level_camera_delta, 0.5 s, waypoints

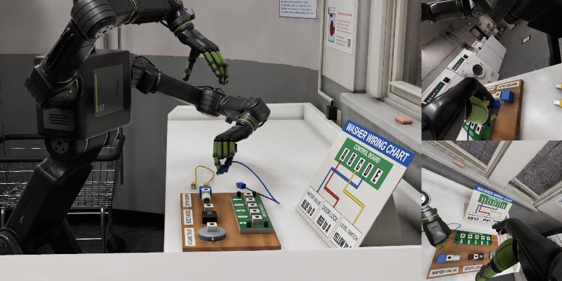R -14 242 1856, 0 100 0, 92 0 -40, 96, tips 15 -12 123, 21 106 124, 4 106 125, -13 107 122, -28 104 102. L 39 525 1961, -11 94 -33, 74 30 61, 3, tips 16 -35 125, 15 -60 126, 6 -45 63, -10 -43 56, -22 -42 51. Base. Camera 1478, 0 22 98, 100 0 0

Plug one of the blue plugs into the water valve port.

R500500500 L480498477477521478497t501481494i503518493m500500500r500500500l501501500 B500500500
